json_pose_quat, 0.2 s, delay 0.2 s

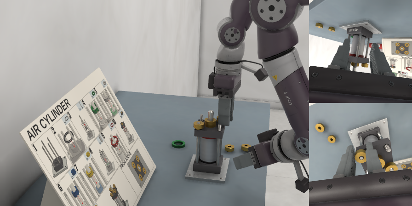R 451 -38 139, 0 1 -100, -1 100 1, 25. L 367 73 88, 66 -48 -57, 59 81 0, 42. Base. Camera 173 1162 633, 34 -87 -35, -93 -37 1
{"right": {"position": [0.451, -0.038, 0.139], "rotation": [0.001, 0.007, -1.000, -0.003], "gripper": 0.025}, "left": {"position": [0.367, 0.073, 0.088], "rotation": [0.439, 0.274, 0.843, -0.144], "gripper": 0.042}, "base": [0.000, 0.000, 0.000]}

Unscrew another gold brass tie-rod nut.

{"right": {"position": [0.455, -0.046, 0.140], "rotation": [0.001, 0.463, -0.886, -0.006], "gripper": 0.000}}
